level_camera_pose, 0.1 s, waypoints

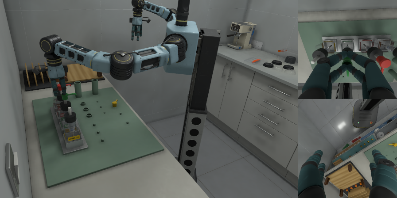R -61 388 1608, 0 100 0, -12 0 -99, 112, tips 19 -66 131, 19 66 131, -19 66 131, -19 -66 131. L -376 494 919, 2 100 0, -44 1 90, 0, tips 19 6 131, 19 -7 131, -19 -7 129, -19 6 129. Base. Camera 736, 3 48 88, 100 -6 0
R485597652500600500488500401112t500500500i500500500m500500500r500500500 L406624480502600500456501590000t500500500i500500500m500500500r500500500 B500500500

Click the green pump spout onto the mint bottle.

R484597651500600500488500401112 L406624479502600499456502590001t500497498i500504498m500505499r500496499
